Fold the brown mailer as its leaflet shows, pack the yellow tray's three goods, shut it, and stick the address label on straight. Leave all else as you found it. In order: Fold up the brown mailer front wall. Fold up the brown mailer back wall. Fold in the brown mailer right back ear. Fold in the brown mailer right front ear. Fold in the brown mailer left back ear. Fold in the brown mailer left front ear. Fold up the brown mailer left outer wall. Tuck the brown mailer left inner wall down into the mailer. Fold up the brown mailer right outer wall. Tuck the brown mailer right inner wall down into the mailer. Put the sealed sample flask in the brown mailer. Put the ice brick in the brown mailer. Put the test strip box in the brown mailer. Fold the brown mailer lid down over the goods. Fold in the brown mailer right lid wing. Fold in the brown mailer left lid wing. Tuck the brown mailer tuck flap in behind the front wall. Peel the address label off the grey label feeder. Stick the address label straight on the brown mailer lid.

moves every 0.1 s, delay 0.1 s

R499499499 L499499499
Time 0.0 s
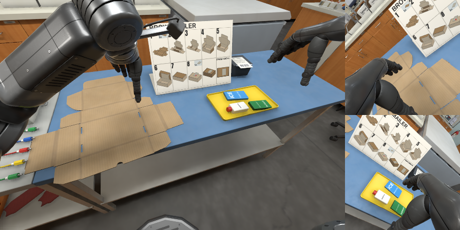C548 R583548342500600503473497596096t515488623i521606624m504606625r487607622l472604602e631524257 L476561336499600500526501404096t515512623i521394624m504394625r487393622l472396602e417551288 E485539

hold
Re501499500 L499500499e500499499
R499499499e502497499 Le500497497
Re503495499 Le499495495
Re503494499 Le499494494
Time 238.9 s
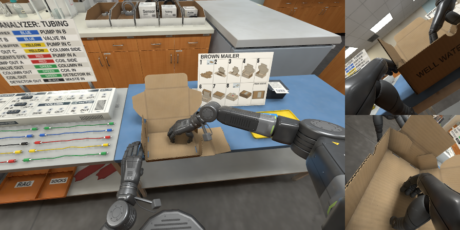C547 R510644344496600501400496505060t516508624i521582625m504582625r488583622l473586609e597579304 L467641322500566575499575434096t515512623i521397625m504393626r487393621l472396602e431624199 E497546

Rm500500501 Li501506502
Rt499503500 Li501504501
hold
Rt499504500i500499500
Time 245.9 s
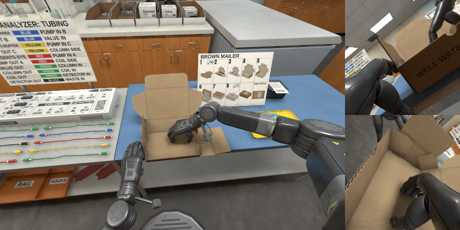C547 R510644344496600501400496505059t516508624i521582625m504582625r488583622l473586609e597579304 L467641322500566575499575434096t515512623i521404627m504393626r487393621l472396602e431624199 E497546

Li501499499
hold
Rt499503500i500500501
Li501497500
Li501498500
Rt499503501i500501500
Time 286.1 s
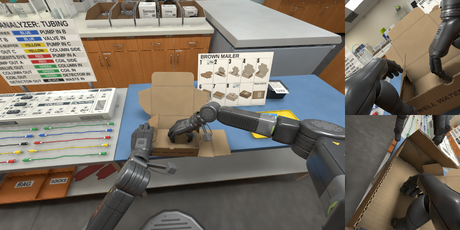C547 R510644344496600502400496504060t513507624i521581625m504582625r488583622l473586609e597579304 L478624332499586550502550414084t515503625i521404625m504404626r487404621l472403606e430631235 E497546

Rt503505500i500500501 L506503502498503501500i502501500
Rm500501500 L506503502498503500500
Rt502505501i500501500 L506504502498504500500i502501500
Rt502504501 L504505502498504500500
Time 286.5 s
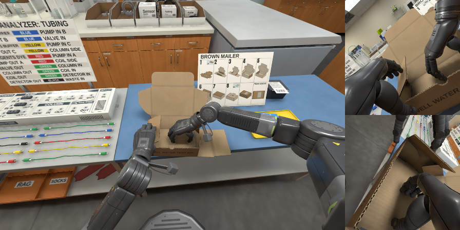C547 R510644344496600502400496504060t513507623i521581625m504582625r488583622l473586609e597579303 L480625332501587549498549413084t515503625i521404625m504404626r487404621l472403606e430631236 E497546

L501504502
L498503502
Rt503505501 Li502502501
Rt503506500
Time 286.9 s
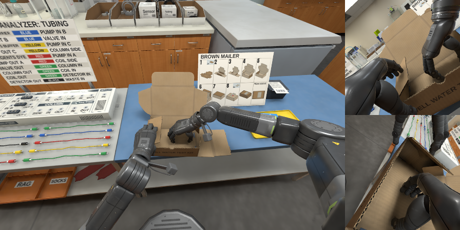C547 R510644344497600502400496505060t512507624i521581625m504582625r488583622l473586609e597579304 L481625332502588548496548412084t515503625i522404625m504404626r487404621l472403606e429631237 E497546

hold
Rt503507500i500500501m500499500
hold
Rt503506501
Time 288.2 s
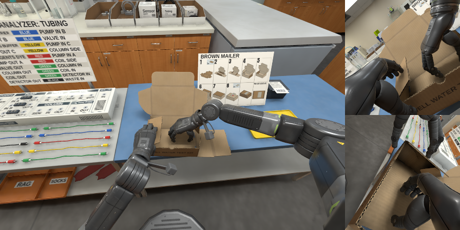C547 R511637343496600501400496504057t515511624i521582625m504583625r488583622l473585609e599576303 L480625332502588548496548412083t515503625i521404625m504404626r487404621l472403606e429631236 E497546

R505469506498500500500t500503500m500499500r500499500
R508470508t501508500i500496500m500498500r500497500l499498500
R512473511498500500500t500502500i500499500m500499500
R516477513498500499500t500506500i500496500m500498500r500497500l500497500e505486501 Li499502501
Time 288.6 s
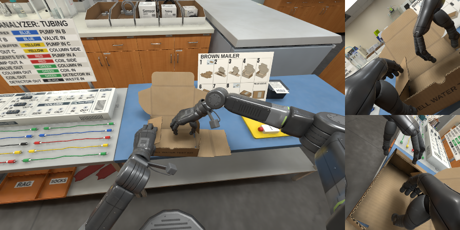C547 R514626346496600499400496504050t515516624i521580625m504581625r488581622l472583609e601571303 L481626332502588548496548412083t515503625i521404625m504404626r487404621l472403606e429631236 E497546

R521485515497500499500t500498500i500499500m500497500e504489500
R525491516497500499500t500499500m500499500
R526497517497500500500t500499500i500499500r500498500l500499500 Li500502500
R525501517497500499500m500498500 L499502500
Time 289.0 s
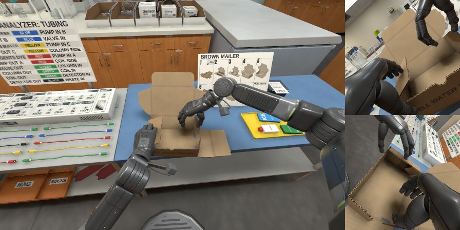C547 R523622352497600495400497505049t515516624i521578625m504580625r488579622l473581609e603569303 L481626332502588548496548412083t515503625i521404626m504404626r487404621l472403606e429631236 E497546

R520508516r500499500
R513518512
R506523508
R502521504
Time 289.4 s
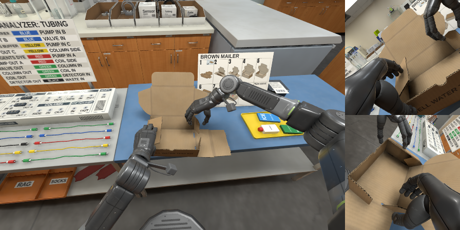C547 R529626357497600493400497505047t515516624i521578626m504578625r488578622l473581609e602570303 L480626332502588548496548412083t515503625i521404625m504404626r487404621l472403606e429631236 E497546

R500512502
R499506500
Li501502500
hold
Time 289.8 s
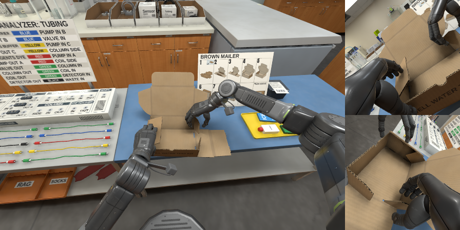C547 R530631358497600494400498505047t515516624i521578626m504578625r488578622l473581609e601573303 L481626332502588548496548412083t515503625i521404625m504404626r487404621l472403606e429631236 E497546

R499499500
hold
hold
R499499500
hold
Li500502501
R499499500
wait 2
Rt500503500i500496500m500497500r500496500l500496500
R499499500t500504500i500495500m500495500r500495500l500494500
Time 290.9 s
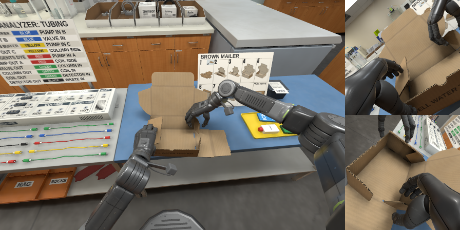C547 R529631358497600494400498505047t515516624i521578626m504578625r488578622l473581609e600573303 L480626332502588548496548412084t515503625i521404626m504404626r487404621l472403606e429631236 E497546

Rt500504500i500495500r500495500l500494500
Rt500504500i500494500m500495500r500495500l500494500
Rt500504500i500495500m500495500r500495500l500495500
Rt500504500i500494500m500495500r500495500l500495500
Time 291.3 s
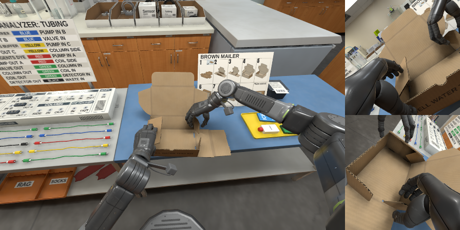C547 R529631358497600494400498505037t515520624i521572626m504572625r488573622l473574609e600573303 L480626332502588548496548412084t515503625i521404626m504404626r487404621l472403606e429631236 E497546

Rt500504500i500494500m500495500r500495500l500495500 Li500503500
Rt500504500i500494500m500495500r500495500l500495500
Rt500504500i500494500m500495500r500495500l500495500
Rt499504500i500494500m500495500r500494500l500496500
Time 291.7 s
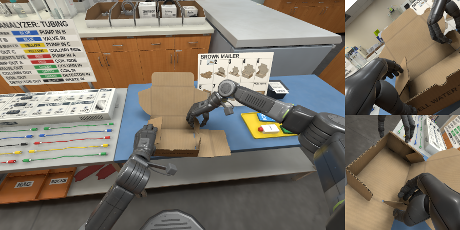C547 R529631358497600494400498505024t516526624i521563626m504565625r488565622l473567609e600573303 L480626332502588548496548412083t515503625i521404625m504404626r487404621l472403606e429631236 E497546

Rt499505500i500494500m500495500r500494500l500496500
Rt500505500i500494500m500495500r500494500l500496500
Rt500505500i500494500m500495500r500494500l500496500
Rt500505500i500494500m500495500r500494500l500496500
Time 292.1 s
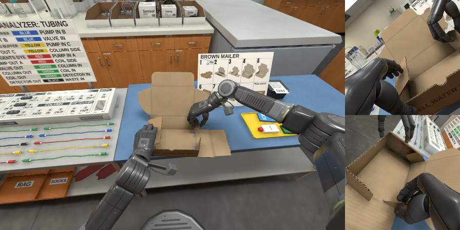C547 R529631358497600494400498505012t515531624i521556626m504559625r488558622l473561609e600573303 L480626332502588548496548412083t515503625i521404625m504404626r487404621l472403606e429631236 E497546

Rt500505500i500495499m500495500r500494500l500496500
Rt500505500m500495500l500496500
Rt500502499i500497499m499500500r500498499l500495500
Rt501510497i500495499m500499499r500496498l500492500 Li500503501
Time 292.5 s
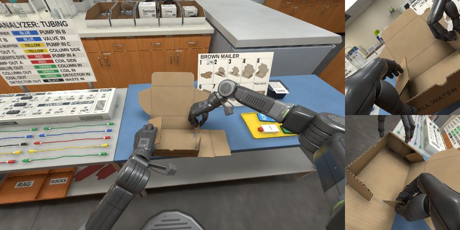C547 R529631358497600494400498505002t515535625i521550625m504553625r487554623l473557609e600573303 L480626332502588548496548412083t515503625i521404625m504404626r487404621l472403606e429631236 E497546

Rt502518493i499490496m500497497r501495498
Rt503523491i499488495m500495498r501495498
R500499500t502522491m500496498r501495498l501499499 Li500503501
Ri499487494l501499500
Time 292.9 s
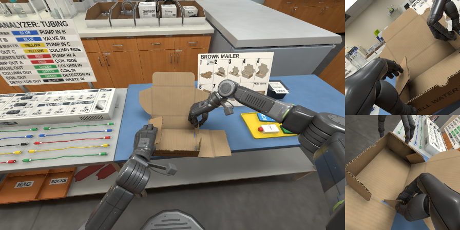C547 R529631358497600494400498504000t515537624i521549625m504552624r488553622l472550609e600573303 L481626332502588548496548412084t515503625i521404625m504404626r487404621l472403606e429631236 E497546

R500499498502501500500i498486494
R499500495506501500500
R498501492510500500500t501522491
R498502491511500500500e515497490 Li500503500
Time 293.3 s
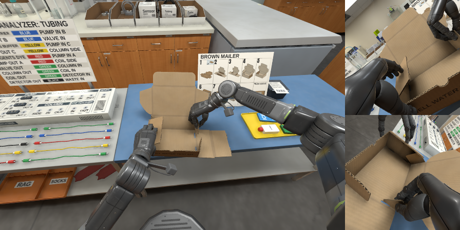C547 R529631357497600497400497505000t516537624i525548625m504552624r488553622l473550610e602573302 L481626332502588548496548412084t515503625i521404626m504404626r487404621l472403606e429631236 E497546

R498502491511500500500
R498502492511500500500
R498503492511500500500
R498503493510500500500
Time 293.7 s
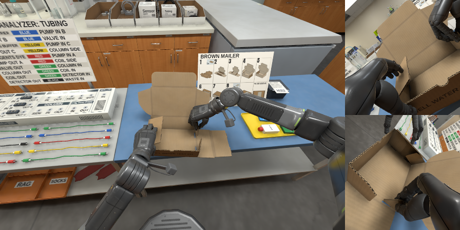C547 R529632355497599512400497505000t516537624i525548625m504551624r488552622l473550609e607572298 L480626332502588548496548412083t515503625i521404625m504404626r487404621l472403606e429631236 E497546

R498503493510500499500i495486493r500497499l500499499
R499504493511500499500
R499504493511500500500
R500505494511500500500
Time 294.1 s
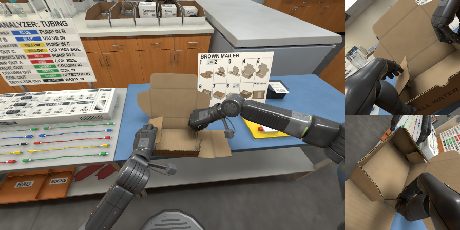C547 R528633352498596528400497504000t515537624i520549625m504551624r487552622l473549609e612572293 L480626332502588548496548412083t515503625i521404625m504404626r487404621l472403606e429631236 E497546

R499505494511500500500i500486494
R499505495511500500500
R499505495510500500500
R499504496507500500500i495485493l500501500
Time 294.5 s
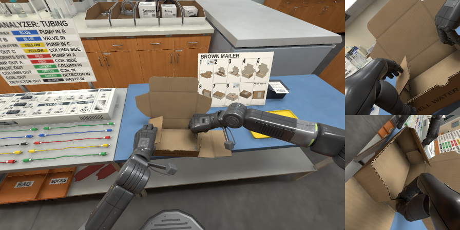C547 R528635351498591542400496504000t516537624i525549625m504551624r487552622l473549608e615574289 L480626332502588548496548412083t515503625i521404625m504404626r487404621l472403606e429631236 E497546

hold
R499500500
hold
Ri495484492r501497499
hold
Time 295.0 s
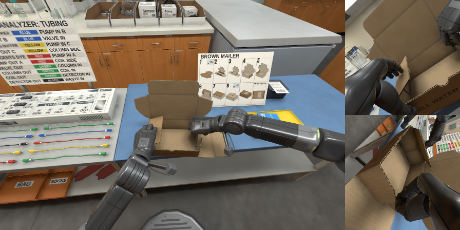C547 R528635350498589546400496504000t516537624i523549625m504551624r487552622l473550608e616575288 L480626332502588548496548412083t515503625i521404625m504404626r487404621l472403606e429631236 E497546

hold
Ri498485493m500498500
R500501501
R500501501501500499500
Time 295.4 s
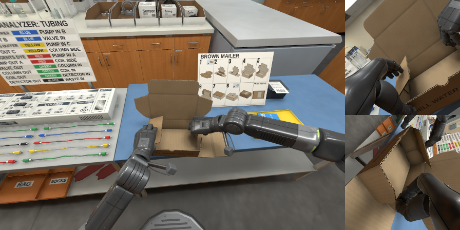C547 R528635350498589546400496503000t514537624i519549625m504551624r488552622l473550609e616575289 L480626332502588548496548412083t515503625i521404625m504404626r487404621l472403606e429631236 E497546

R499502500t503521492i501486494m501498499
R499502500501500500500
R499502500
R500502500 Li499504501
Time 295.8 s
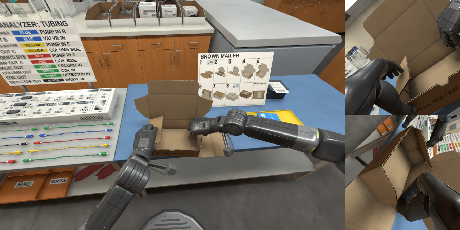C547 R528636350498588547400496503000t513537624i517550625m505552624r488552622l473550609e616575289 L480626332502588548496548412083t515503625i521404625m504404626r487404621l472403606e429631236 E497546

R500503500501500500500
R500503500
R500504500 Li500503500
Rt505521492l499500500
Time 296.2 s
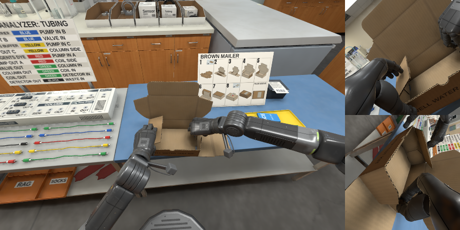C547 R528636350498588548400496503000t513537624i517550625m505551624r488551622l473550609e616576288 L480626332502588548496548412083t515503625i520405626m504404626r487404621l472403606e429631236 E497546

R499503501
hold
hold
hold
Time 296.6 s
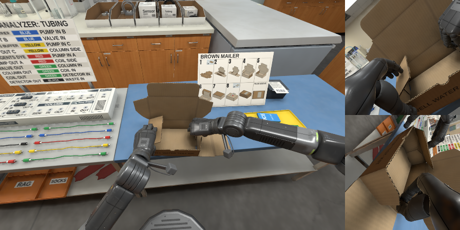C547 R528637350498587548400496503000t513537624i517550625m505551624r488551622l472550609e616576288 L480626332502588548496548412083t515503625i520405625m504404626r487404621l472403606e429631236 E497546

Li501503501
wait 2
Rt506520492i502484493r500498499
L499501501499501500500i501501500m500499500l500499500
L499501500499504500500
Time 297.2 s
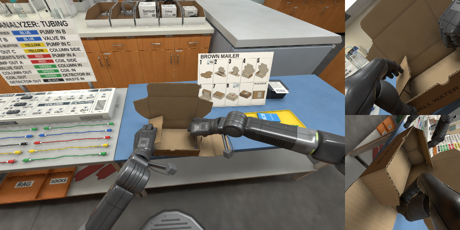C547 R528636350498587548400496503000t514537624i520550625m505551624r488551622l472550609e616576288 L480626332502588548496548412083t515503625i521405626m504404626r487404621l472403606e429631236 E497546

L498502500498507501500t500501500i501500500m500498500r500498500l500499499
R500502500 L497503500497511501500
L497504501496513501500t500503500i500499501m500498500r500497500l500497498
L496504501496513500500t500502500
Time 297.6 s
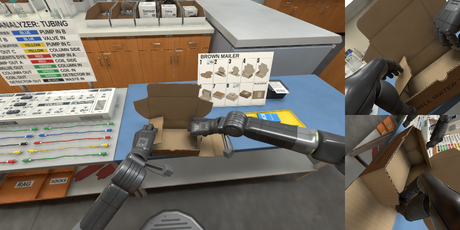C547 R528636350498587549400496503000t515537624i522549625m505551624r488551622l472550609e616576288 L480627332506589545486545412086t515504625i521403625m504402626r487402621l473405607e421629239 E497546

Ri497485493r500499500l501499500 L497504501496513500500t500502500i500498500m500498500r500498500l499495498
L497503501496514501500t500501500
L497502501496514502500t500502500i501498500m500498500r500498500l499495498
L496502501495513502500
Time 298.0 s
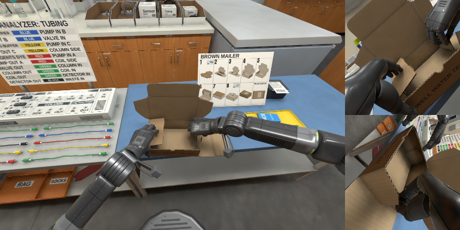C547 R528636350498587549400496503000t516537624i523549625m505551624r487551622l473550609e616576288 L479628331513591539470541414091t515506624i520399625m504400626r487400621l472401605e410624243 E497546

L496502502494513503500i502499500m500498500r500498500
L496502503494513503500t500501500
L497501503494513503500i501499500m501498500r500498500l500498499
Ri496485493r500498499l502499500 L496501502494512503500t500501500r500499500
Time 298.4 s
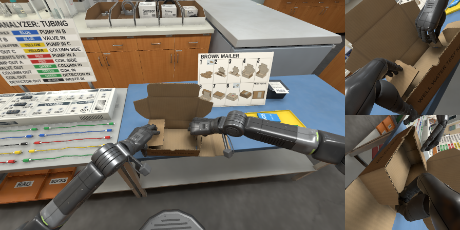C547 R528636350498587549400496503000t516537624i523549625m505551624r487551622l473550609e616576288 L478629332515594530454534418095t515508624i521399626m503398625r487398621l472400605e401618250 E497546

L496501502494512503500t500501500i501497499m501498500r500498500l500498499
L496501503494513503500t500501500r500499500
L497502504494513504500t500501500i500499500
L498502504495513504500i499500500
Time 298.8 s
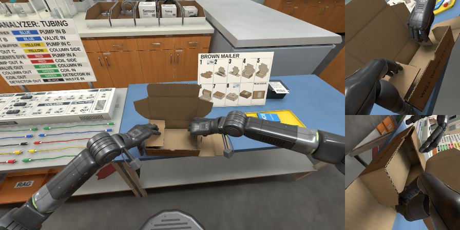C547 R528636350498587549400496503000t516537624i522549625m505551624r487551622l473550609e616576288 L477629332515597520439526425096t515509624i522396625m504395625r487396622l472398604e396612257 E497546

L498502504496513504500i499501500
L498503504496513504500
L497503505496513504500m501502500
L497503506496512504500
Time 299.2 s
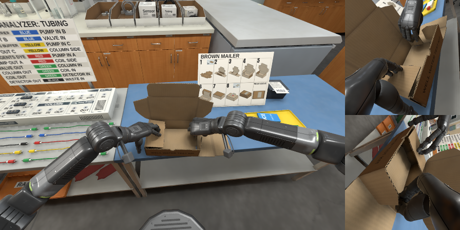C547 R528636350498587549400496503000t516537624i522549625m505551624r487551622l473550609e616576288 L476630333513598513426518436096t515510624i521400626m504394625r487396622l472398603e393607263 E497546

L497502506497511504500m501503500
L498502506497511504500m500502501
L498502506497511504500t500499500i500497499m500503501r500501500
L499503506497511504500
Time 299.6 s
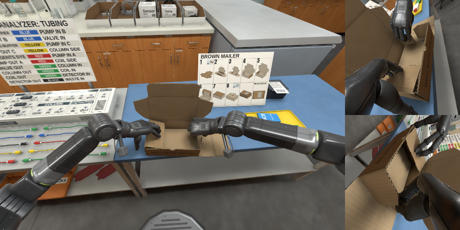C547 R528636350498587549400496503000t516537624i522549625m505551624r487551622l473550609e616576288 L474631335510599507416512448096t515510624i521400626m505396625r487396622l472398603e394603269 E497546

Rt503520492i497484492 L498503506497512504500t500498501l500501500
L499503506498512504500t500496501m499501500r500502500l500501501
L499503506498511505500t500499500i500499499m499502500
L499503506498510505500t500499500i500500499m499503500r500503500
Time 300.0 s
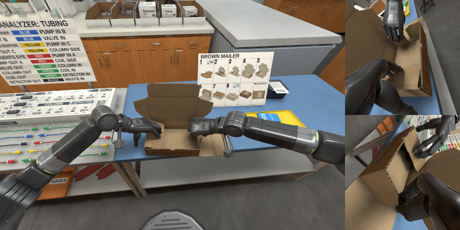C547 R528636350498587549400496503000t515537624i521549625m505551624r487551622l473550609e616576288 L474632337506600503408507462093t515507625i521400626m504397625r487398622l472399604e396601275 E497546

L499503507498510504500t500497500i500497499m500502500l500501501
L499503507499510504500t500489502i500499500m500503501r500503500l500503502
L499503506499510504500t500481502i500504501m500505501
L499504505499509504500t500482502i500506502m500506501r500504500l500503502
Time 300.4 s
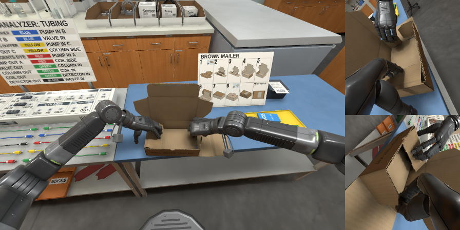C547 R528636350498587549400496503000t515537624i521549625m505551624r487551622l473550609e616576288 L473633339501600501403501475084t515500625i521402627m504399625r487401621l472401605e398599280 E497546

L500504505499509503500t500494500i500503500m500503500
Rl502498499 L499504505499509503500t500506499i500499499m500501500r500503500l500502501
L499504504500508503500r500502500
L499505504500508502500t500505499i500497499m500501500r500502500l500501500
